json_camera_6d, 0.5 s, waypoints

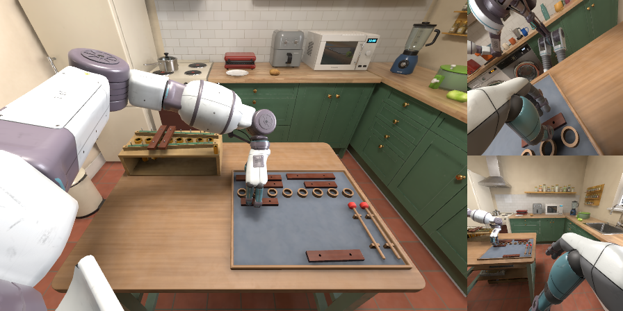R 585 326 -62, -47 47 75, 33 -69 64, 119, tips 21 -13 152, 30 130 154, 6 130 155. L 65 140 662, 0 79 61, -1 -61 79, 31, tips 21 -32 153, 34 -84 155, 9 -84 154. Base. Head 40 38. Camera 1371, 0 -79 -61
{"right": {"position": [0.585, 0.326, -0.062], "rotation": [-0.821, -0.545, -0.170, 0.327, -0.693, 0.642], "gripper": 0.119, "thumb": [0.021, -0.013, 0.152], "index": [0.030, 0.130, 0.154], "middle": [0.006, 0.130, 0.155]}, "left": {"position": [0.065, 0.140, 0.662], "rotation": [-1.000, 0.001, -0.010, -0.008, -0.613, 0.790], "gripper": 0.031, "thumb": [0.021, -0.032, 0.153], "index": [0.034, -0.084, 0.155], "middle": [0.009, -0.084, 0.154]}, "base": [0.000, 0.000, 0.000], "head": [0.706, 0.662]}

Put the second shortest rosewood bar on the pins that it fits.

{"right": {"position": [0.584, 0.326, -0.063], "rotation": [-0.821, -0.545, -0.170, 0.328, -0.694, 0.641], "gripper": 0.119, "thumb": [0.021, -0.013, 0.152], "index": [0.030, 0.130, 0.154], "middle": [0.006, 0.130, 0.155]}, "left": {"position": [0.064, 0.161, 0.679], "rotation": [-1.000, 0.001, -0.005, -0.005, -0.614, 0.789], "gripper": 0.032, "thumb": [0.021, -0.032, 0.153], "index": [0.034, -0.084, 0.155], "middle": [0.009, -0.084, 0.154]}, "base": [0.000, 0.000, 0.000], "head": [0.705, 0.662]}
